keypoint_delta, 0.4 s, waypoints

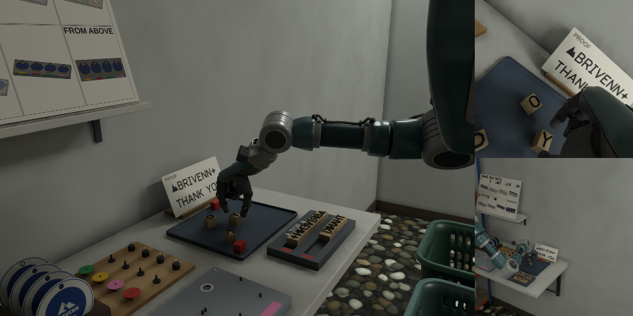R -16 372 822, 0 100 0, -82 0 57, 19, tips 15 23 124, 15 70 125, 6 43 74, -10 40 66, -21 39 59. Base. Camera 412, -1 29 96, 100 3 0

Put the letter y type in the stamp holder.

R500510500504500498497500503t500500500i500500500m499500500r500500500l500500499 B500500500
